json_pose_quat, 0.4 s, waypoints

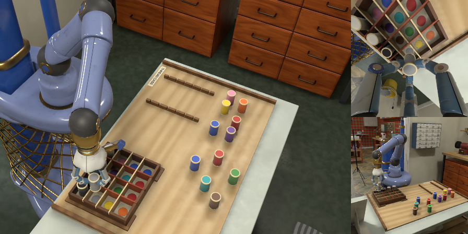R 401 -292 138, 0 1 -100, 36 -93 -1, 27, tips 0 -21 146, 19 11 146, -19 11 146. Base. Camera 849 -806 1172, -25 61 -75, 90 43 6
{"arm": {"position": [0.401, -0.292, 0.138], "rotation": [0.004, -0.983, -0.183, -0.002], "gripper": 0.027, "thumb": [0.000, -0.021, 0.146], "index": [0.019, 0.011, 0.146], "middle": [-0.019, 0.011, 0.146]}, "base": [0.000, 0.000, 0.000]}

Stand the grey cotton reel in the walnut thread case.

{"arm": {"position": [0.400, -0.294, 0.131], "rotation": [0.002, -0.983, -0.182, -0.001], "gripper": 0.013, "thumb": [0.000, -0.005, 0.139], "index": [0.000, 0.000, 0.135], "middle": [0.000, 0.000, 0.135]}}
